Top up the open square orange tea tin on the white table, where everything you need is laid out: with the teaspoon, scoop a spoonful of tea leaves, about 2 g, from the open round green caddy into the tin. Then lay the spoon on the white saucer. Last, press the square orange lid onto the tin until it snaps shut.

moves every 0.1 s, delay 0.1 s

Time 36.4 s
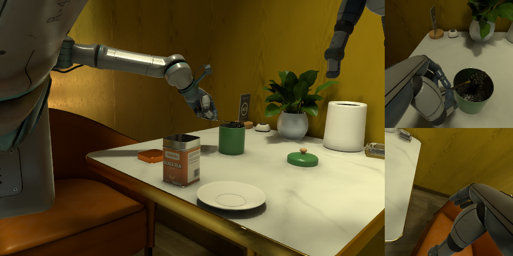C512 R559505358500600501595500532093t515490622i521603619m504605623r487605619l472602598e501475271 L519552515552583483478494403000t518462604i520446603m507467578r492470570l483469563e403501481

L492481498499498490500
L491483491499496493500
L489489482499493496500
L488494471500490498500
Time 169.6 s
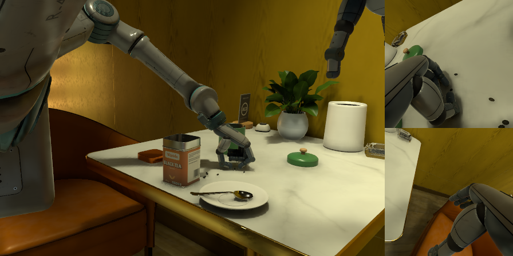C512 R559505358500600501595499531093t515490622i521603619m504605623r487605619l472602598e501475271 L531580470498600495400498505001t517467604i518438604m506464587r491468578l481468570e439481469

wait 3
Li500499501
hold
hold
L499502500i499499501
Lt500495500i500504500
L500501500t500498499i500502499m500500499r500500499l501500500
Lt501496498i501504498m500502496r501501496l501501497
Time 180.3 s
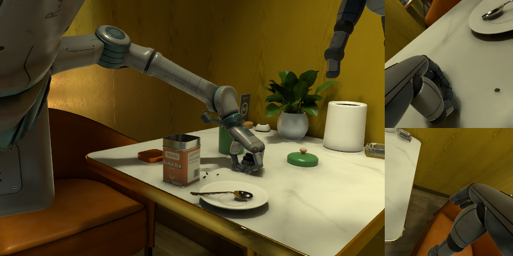C512 R559505358500600501595499531093t515490622i521603619m504605623r487605619l472602598e501475271 L537580463495600497422498562000t518459604i520445603m507464587r491469578l482468570e446497471

Li500504499
Li500504499
hold
L500500500t500502500i500501499m500500499
L500496500t500501500r500500498l500500499
L500492501m500500498
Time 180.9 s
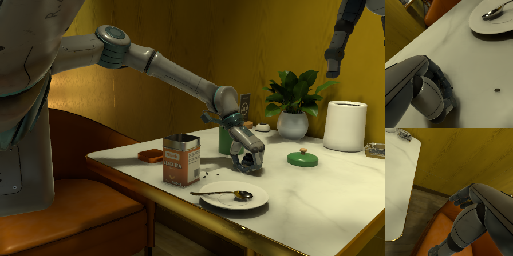C512 R559505358500600501595499531093t515490622i521603619m504605623r487605619l472602598e501475271 L537580463495600497422498562000t517460604i520447603m507464586r491469578l482468570e446496471

L500487501
L499487500m500501499r500501498
L499493500
L500498500
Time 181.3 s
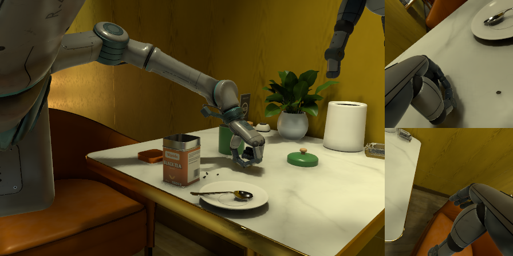C512 R559505358500600501595499531093t515490622i521603619m504605623r487605619l472602598e501475271 L537575463495600498422498562000t517460604i520447602m507464585r491469577l482468569e444494471

Lm500500499
Ll501500500
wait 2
L500495503
L499489507
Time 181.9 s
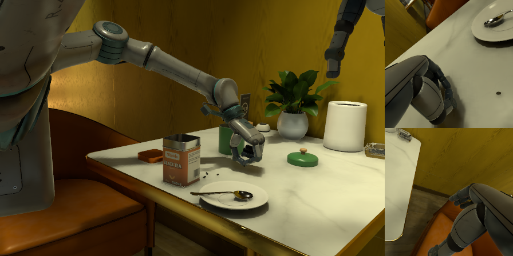C512 R559505358500600501595499531093t515490622i521603619m504605623r487605619l472602598e501475271 L537575463495600497422498562000t517460604i520447602m507465584r492469576l482468568e444494471

L499482514501499500500
L498476523502497499500
L498475531503495498500
L499476537505493497500
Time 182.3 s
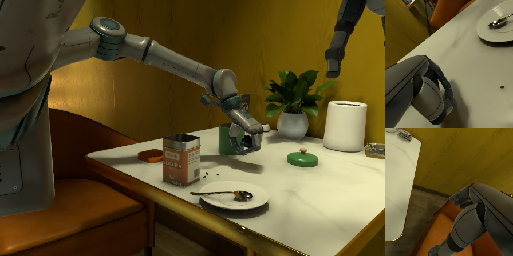C512 R559505357500600501595499531093t515490622i521603619m504605623r487605619l472602598e501475271 L536566471496600499420497559000t517460604i520447602m507465584r492469576l482468568e441490472

L499476541505492497500
L498478542506492497500
L496486542506492497500
L495493541505492497500
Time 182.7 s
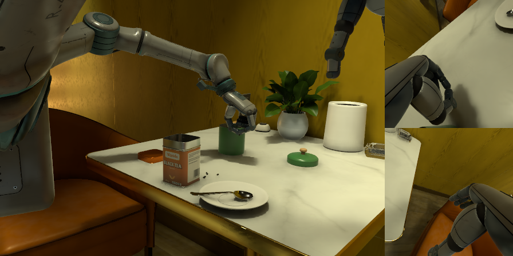C512 R559505358500600501595499531093t515490622i521603619m504605623r487605619l472602598e501475271 L536557489500600507413497550000t517460604i520447602m507465584r492469576l482468568e437488473

L495498542505492497500
L496501539506493497500
L497502531505494498500
L497502522503496498500
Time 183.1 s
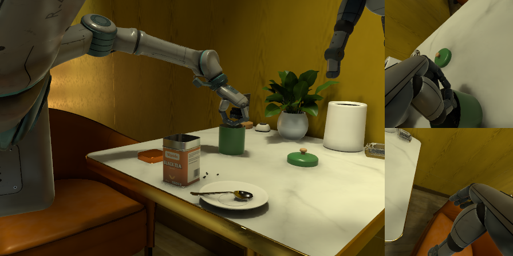C512 R559505358500600501595499531093t515490622i521603619m504605623r487605619l472602598e501475271 L533556507503599515408497539000t517460604i520447602m507465584r492469576l482468568e436490474

L498501511
hold
hold
hold
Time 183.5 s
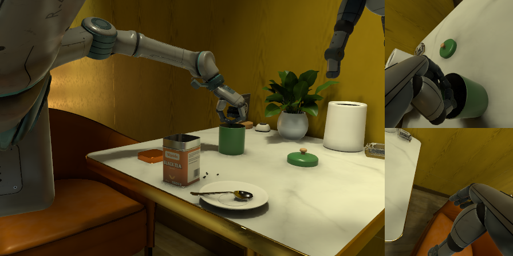C512 R559505358500600501595499531093t515490622i521603619m504605623r487605619l472602598e501475271 L533556512504599517407498537000t517460604i520447602m507465584r492469576l482468568e436491474

hold
hold
Lt501501500i500498501m500500501
Lt500504500i499494501m500499502r500500501l500499502
Lt500506500i499491502m499499503r500499502
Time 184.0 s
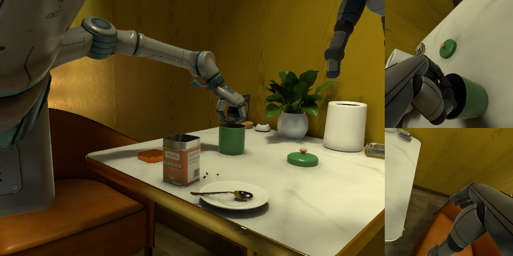C512 R559505358500600501595499531093t515490622i521603619m504605623r487605619l472602598e501475271 L533556511504598517407498537000t518461604i520445603m507465585r492469576l482468568e436491474

Ll500499502
Li499496501l500500502
Lt500502500i499498500l500500501
hold
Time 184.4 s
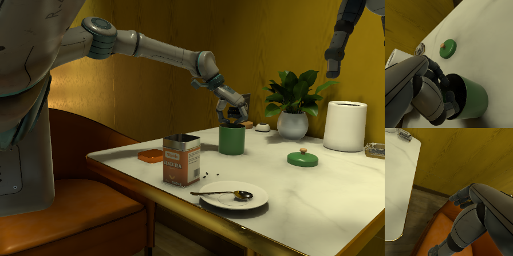C512 R559505358500600501595499531093t515490622i521603619m504605623r487605619l472602598e501475271 L533556511504598517407498537000t517466604i518439604m506464587r492468578l482468570e436491474

L500500499i500499500
L498500490499503501500
L495499479498508502500
L492498467497513503500
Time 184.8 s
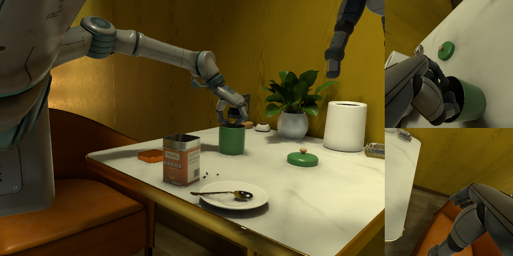C512 R559505358500600501595500531093t515490622i521603619m504605623r487605619l472602598e501475271 L532556507504599515409497542001t518467604i518438604m506464587r492468578l482468570e435490475

L490498458496516504500
L488502454495517504500
L488507453495516504500e496494500
L488515453495516504500
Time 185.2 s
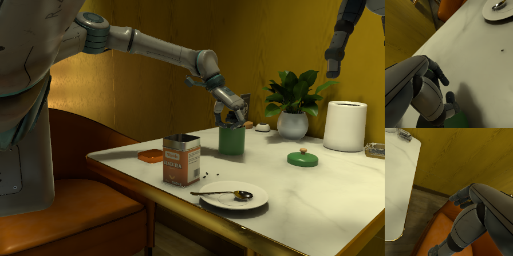C512 R559505358500600501595499531093t515490622i521603619m504605623r487605619l472602598e501475271 L527557487501600508422496563001t518467604i519438604m506464587r492468578l482468570e431487475

L487521453495516504500
L486523453495515505500
L487522454495514504500
L490523460496512503500
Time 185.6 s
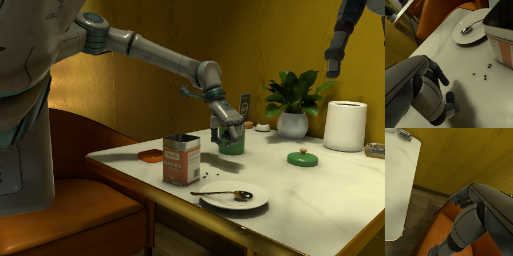C512 R559505358500600501595500531093t515490622i521603619m504605623r487605619l472602598e501475271 L521566466497600502439496579001t518467604i519438604m506464587r492468578l482468570e432488475

L492525469497508502500
L495525481499504501500
L497523491
L499516497
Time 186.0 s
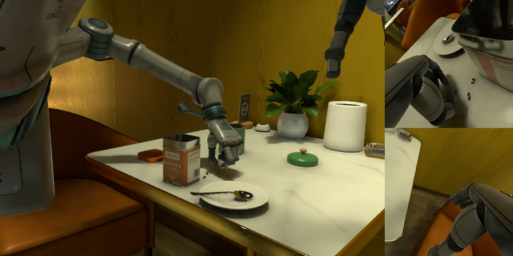C512 R559505358500600501595499531093t515490622i521603619m504605623r487605619l472602598e501475271 L519577456495600500446497584001t518467604i519438604m506464587r492468578l482468570e434492475

L499510499
L500505500
hold
hold
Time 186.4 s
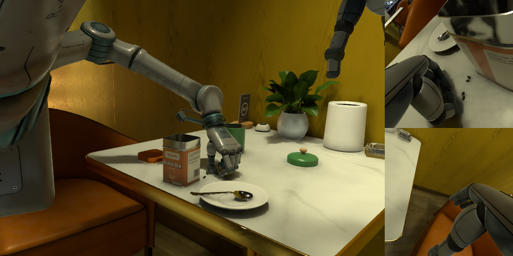C512 R559505358500600501595499531093t515490622i521603619m504605623r487605619l472602598e501475271 L519580456495600500446497584001t518467604i519438604m506464587r492468578l482468570e435493476

hold
hold
L499500501
L499502501
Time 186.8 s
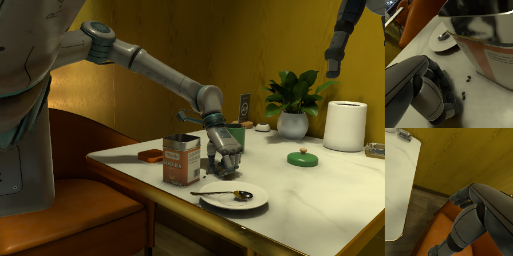C512 R559505358500600501595499531093t515490622i521603619m504605623r487605619l472602598e501475271 L519580456495600500446497584001t518467604i519438604m506464587r492468578l482468570e435493476

hold
L500503501t500498500i500502500
Li500501500
L499501501t500496498i500503499m501501497r500501496l501500498
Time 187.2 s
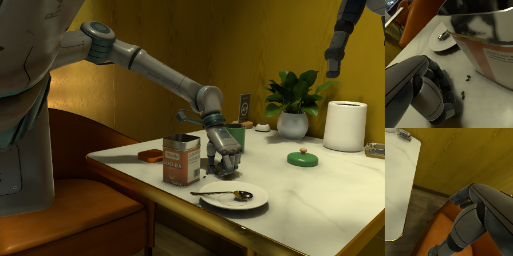C512 R559505357500600501595499531093t515490622i521603619m504605623r487605619l472602598e501475271 L519580456495600500446497584000t518466604i519439603m506464587r492468578l482468570e435494476

Lt500496498i500503499m501502496l502501496
Lm500502496r500501496
Lt500498499i500502499m500502496r500501496l502501496
Lt500498500i500502500m500502496r500501496l501501496
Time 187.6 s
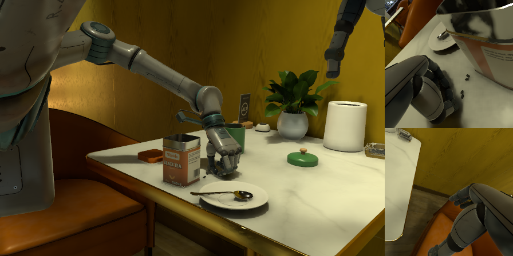C512 R559505358500600501595499531093t515490622i521603619m504605623r487605619l472602598e501475271 L518580457495600500446497584000t518462602i519442602m506466582r492469574l483469566e435494476

Lt500498500i500502500m500501496r500501496l501501496
L501501500t500501502i500499501m500500499r499500500l501500500
Lm500497505r500500505l499498508
L500501500i500498502r500498506
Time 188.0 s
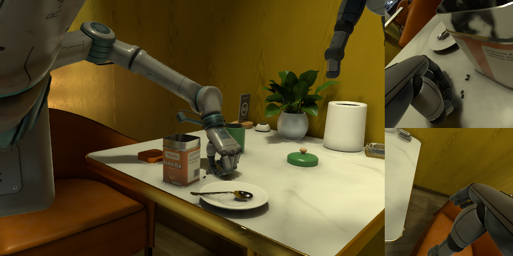C512 R559505358500600501595499531093t515490622i521603619m504605623r487605619l472602598e501475271 L519581457495600500446497584000t518461603i519443602m507466580r491470574l483469565e435494476

Li499498502r500499503l499498505
Lm500499503r500499501l500499502
Lt500501501
Li499498502
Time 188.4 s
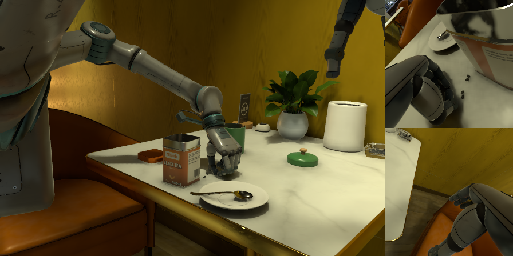C512 R559505357500600501595499531093t515490622i521603619m504605623r487605619l472602598e501475271 L519580456495600500446497584000t518462603i519443603m507464586r492469578l482468570e435494476

L500502500t500502501
Li499497502
Lt500498501i500501501
Lt500496501i501504500
Lt500496500
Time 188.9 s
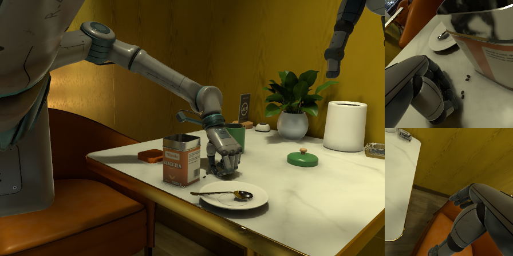C512 R559505357500600501595499531093t515490622i521603619m504605623r487605619l472602598e501475271 L519580456495600500446497584000t517461604i519444603m507464586r492469578l482468570e435494476

Lt500497500i501504499
Li500505498
hold
Lt500502500i500501499
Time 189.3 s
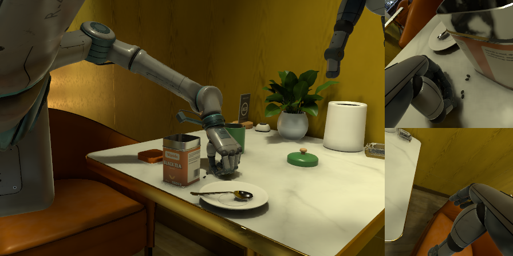C512 R559505358500600501595499531093t515490622i521603619m504605623r487605619l472602598e501475271 L519580457495600500446497584000t517459603i520448603m507464586r492469578l482468570e435494476

L500499500t500501500i500501499m500500499r500501498l501500500
L500495500m500501499l500500499
L500489500
L499486500m500501499r500500498l500500499
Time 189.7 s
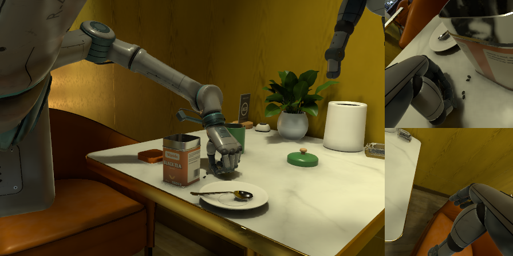C512 R559505358500600501595500531093t515490622i521603619m504605623r487605619l472602598e501475271 L519578457495600500446497584000t517460604i520448602m507464585r492469577l482468569e434492476

L499490500
L500496500l501500500
hold
hold
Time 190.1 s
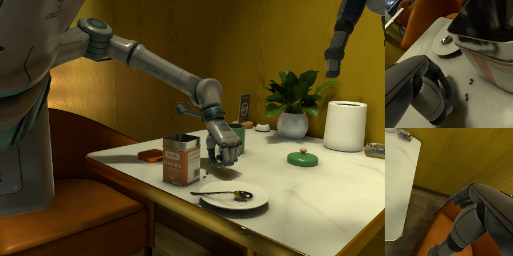C512 R559505358500600501595499531093t515490622i521603619m504605623r487605619l472602598e501475271 L518575457495600500446497584000t517460604i520448602m507465585r492469576l482468568e433491476

hold
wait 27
L501494504
L503487509
L506480519500497499500
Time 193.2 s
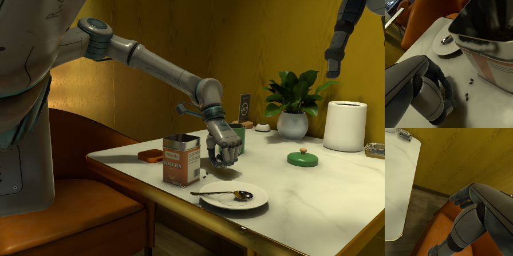C512 R559505358500600501595499531093t515490622i521603619m504605623r487605619l472602598e501475271 L519574458495600500446497584000t517460604i520448602m507465585r492469576l482468568e433491476

L508477528501494499500
L509477537503490498500
L511479543504486497500
L513480546504485496500
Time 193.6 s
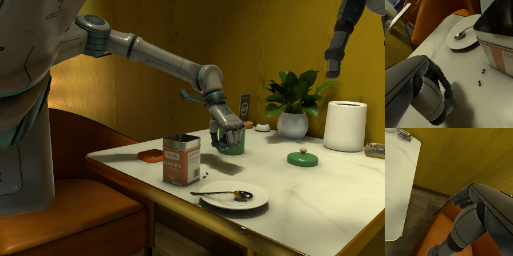C512 R559505358500600501595499531093t515490622i521603619m504605623r487605619l472602598e501475271 L522564472497600502436496577000t517460604i520448602m507465585r492469576l482468568e431488476

L514481546504485496500
L513485546505484496500
L512490546505483496500
L511496545505483496500
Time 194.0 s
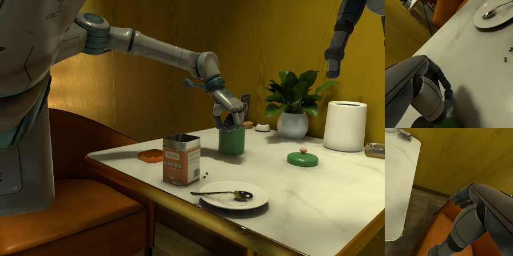C512 R559505358500600501595499531093t515490622i521603619m504605623r487605619l472602598e501475271 L528556492502600509419496559000t517460604i520448602m507465585r492469576l482468568e432488475

L510500542505484496500
L509502535505486497500
L507503525504490498500
L504501512502495498500
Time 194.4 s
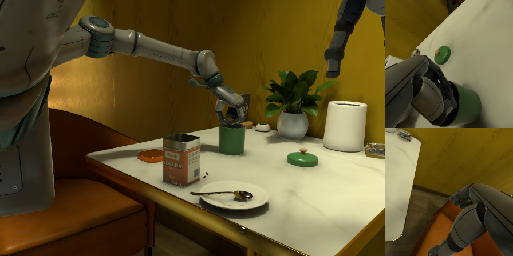C512 R559505358500600501595499531093t515490622i521603619m504605623r487605619l472602598e501475271 L532556510503599515408497539000t517460604i520448602m507465585r492469576l482468568e436491474

L502500503501498499500
hold
hold
L500501500
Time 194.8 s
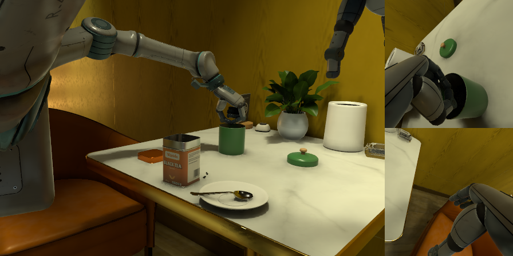C512 R559505358500600501595499531093t515490622i521603619m504605623r487605619l472602598e501475271 L533556512504599517407498536000t517460604i520448602m507465585r492469576l482468568e436491474

hold
hold
hold
Lt500501500i500499500
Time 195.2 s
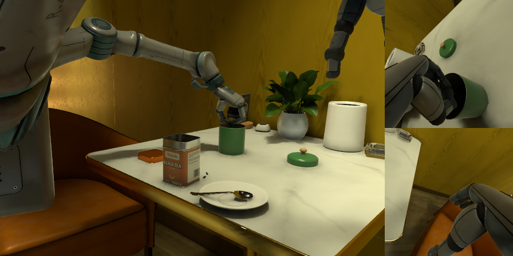C512 R559505358500600501595499531093t515490622i521603619m504605623r487605619l472602598e501475271 L533557512504598517407498536000t517460604i520448602m507465585r492469576l482468568e436491475

Lt500504501i499494502m499499501r500500501l500500501
Lt500507500i498489502m499499502l500499502
Lt500507501i498489502r499500502
hold
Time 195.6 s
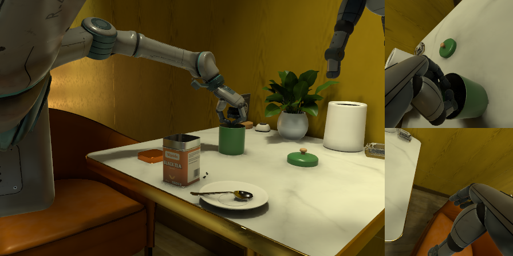C512 R559505358500600501595499531093t515490622i521603619m504605623r487605619l472602598e501475271 L533557512504598517407498536000t517465604i519441604m506464586r492469577l482468569e436491475

Lt500502500l500500501
hold
Lt501502499i500498500
Lt500502500
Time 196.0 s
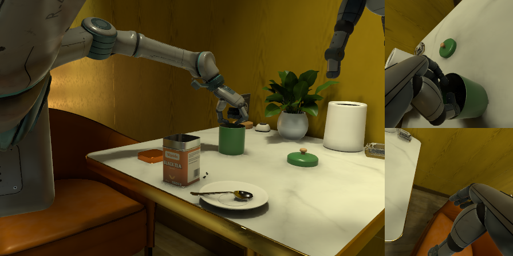C512 R559505358500600501595499531093t515490622i521603619m504605623r487605619l472602598e501475271 L533557512504598517407498536005t518470604i518435605m506464587r491469579l481468570e436491475

hold
L497499493499502500500
L493499483498505501500
L487498470497509503500
L482498458495513504500
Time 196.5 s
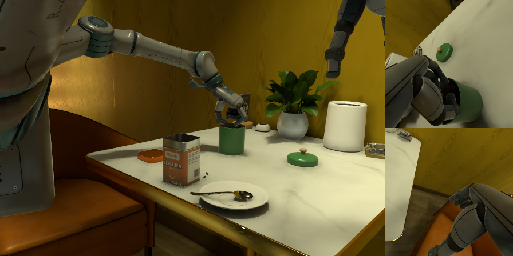C512 R559505358500600501595500531093t515490622i521603619m504605623r487605619l472602598e501475271 L530556504503599514410497543006t517470604i518434605m506464587r491469579l481468570e432489475

L480502453495514504500
L480509453495514504500
L481515454494513504500e490497502
L481519455495512504500
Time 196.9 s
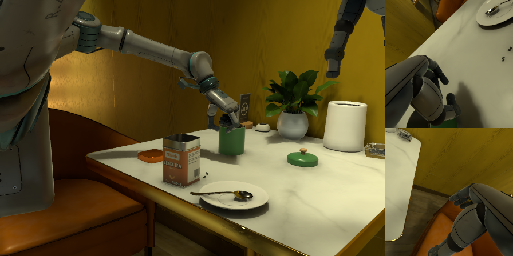C512 R559505358500600501595499531093t515490622i521603619m504605623r487605619l472602598e501475271 L521559483500600506421496561006t517470604i518434605m506464587r491469579l481468570e425486477

L482520456495511504500
L483521457495511503500
L485523463496510503500
L488525471497507502500
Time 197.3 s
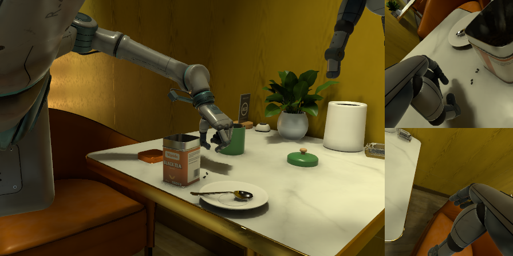C512 R559505357500600501595499531093t515490622i521603619m504605623r487605619l472602598e501475271 L514569464496600501432497574006t517470604i518434605m506464587r491469579l481468570e423488478

L492525480498504501500
L496524489
L499518495
L500512498
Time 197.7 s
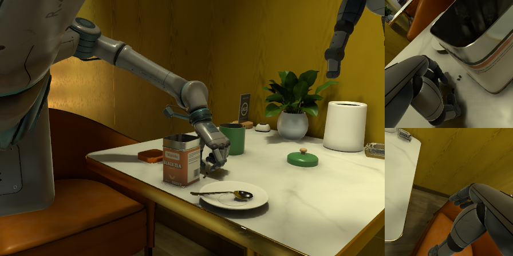C512 R559505358500600501595499531093t515490622i521603619m504605623r487605619l472602598e501475271 L511579458495600499435497576006t517470604i518434605m506464587r491469579l481468570e425491478

L501506500
hold
hold
Li499499501
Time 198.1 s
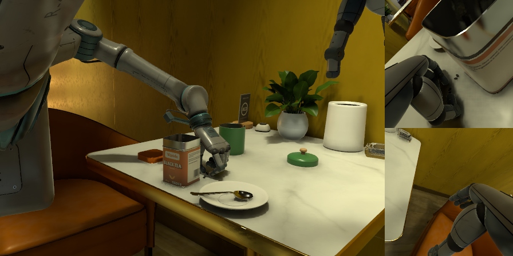C512 R559505357500600501595499531093t515490622i521603619m504605623r487605619l472602598e501475271 L512580458495600499435498576006t517470604i518435604m506464587r491469579l481468570e425492478

hold
Li499499502
L499501502t500498500i499501502
Lt500495500i500504500
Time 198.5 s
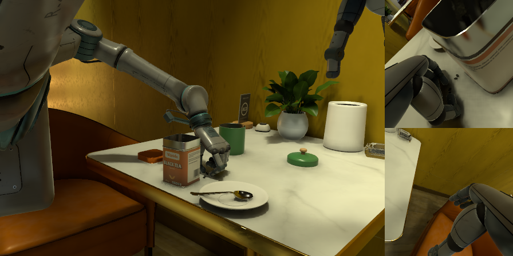C512 R559505357500600501595499531093t515490622i521603619m504605623r487605619l472602598e501475271 L512580458495600499435498576005t517470604i518435605m506464587r491469579l481468570e425492478

hold
L500501501t500496500i501505499
Li500504500
Li500503500
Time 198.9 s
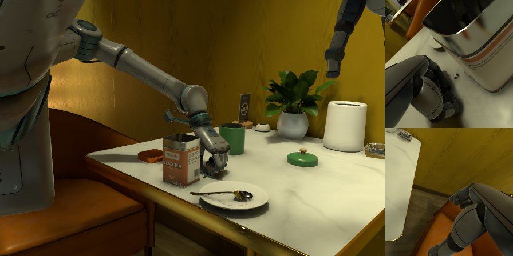C512 R559505358500600501595499531093t515490622i521603619m504605623r487605619l472602598e501475271 L512580458495600499435498576000t517465604i519440604m506464587r491469579l481468570e425492478

Lt500502499i500501499r500500499
Lt500500499i500502499m500501498r500500497l501500499
Lm501501497r501501496l501500498
L500501500m501501496l501501497
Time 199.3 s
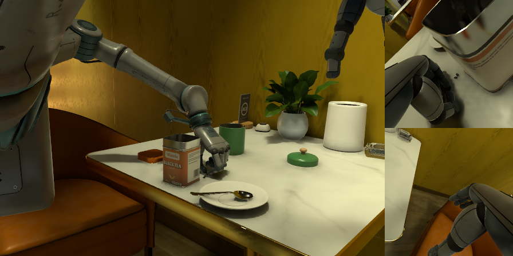C512 R559505358500600501595499531093t515490622i521603619m504605623r487605619l472602598e501475271 L512580458495600499435498576000t517465603i519442603m506465585r491469577l482468569e425492478

Lt500498500i500500501m500499502r500500501l500500502
Li500501500m500499501r500500501l500500501
L500501500t500500501i500499501m499499503r500499502l500499503
Lt500499500i500499500
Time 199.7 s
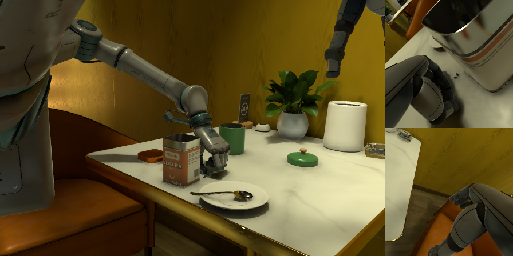C512 R559505358500600501595499531093t515490622i521603619m504605623r487605619l472602598e501475271 L512580458495600499435498576000t517463604i519443603m506464585r492469577l482468569e425492478

hold
Lt500499500i499498500
Li499498501
L500501500
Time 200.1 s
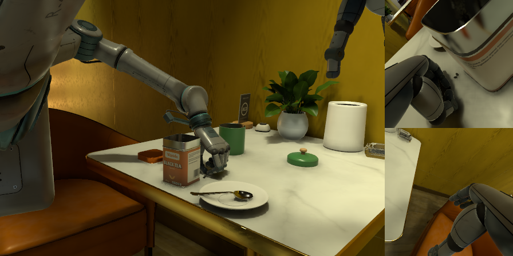C512 R559505358500600501595499531093t515490622i521603619m504605623r487605619l472602598e501475271 L512580458495600499435498576000t517462604i519442603m506464586r492469578l482468570e425492478

hold
hold
hold
Lt501498501i500500501
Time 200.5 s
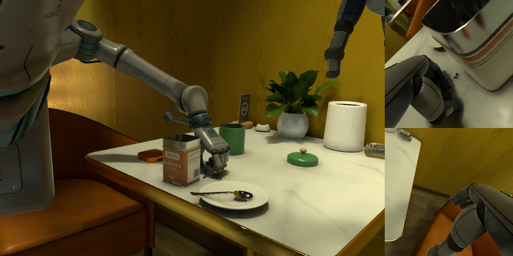C512 R559505358500600501595499531093t515490622i521603619m504605623r487605619l472602598e501475271 L512580458495600499435498576000t517462604i519442603m506464586r492469578l482468570e425492478

Lt500495501i500504500
Lt500496500
Lt500497500i501504499
Li501505498
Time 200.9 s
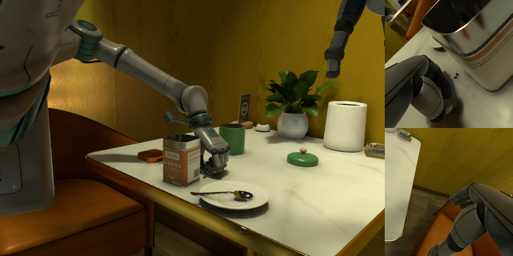C512 R559505357500600501595499531093t515490622i521603619m504605623r487605619l472602598e501475271 L512580458495600499435498576000t517458604i519445603m506464586r492469578l482468570e425492478

hold
Lt500504500i500505498
L500498500t500502500i500501499r500500499l501500500
L500495500m500500499r500501498l501500499
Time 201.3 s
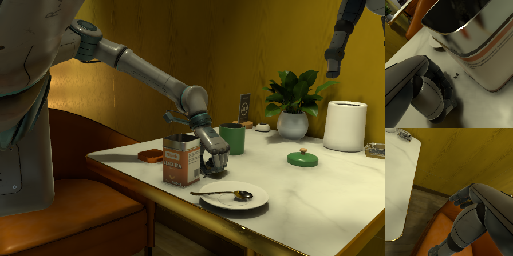C512 R559505357500600501595499531093t515490622i521603619m504605623r487605619l472602598e501475271 L512580458495600499435498576000t517461604i520448602m506464586r492469578l482468570e425492478

L500489500
L500485500m500500498r500501498l500500499
L500489500
hold
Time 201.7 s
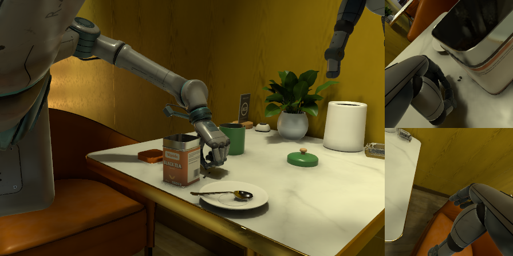C512 R559505357500600501595499531093t515490622i521603619m504605623r487605619l472602598e501475271 L512575458495600499435498576000t517461604i520448602m506464584r492469577l482468569e424490478

L500500500m500501500r500500499l501500500
L500500500
hold
hold
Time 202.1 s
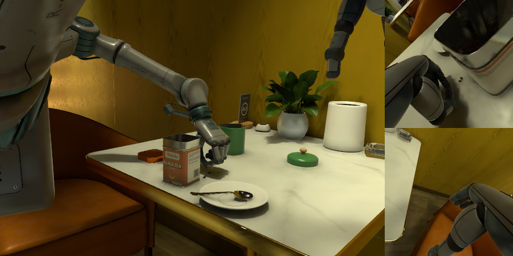C512 R559505358500600501595499531093t515490622i521603619m504605623r487605619l472602598e501475271 L511575458495600499435498576000t517461604i520448602m506465585r492469576l482468568e423490478

L501494503
L503487508
L507481517500498500500
L511477526501495499500
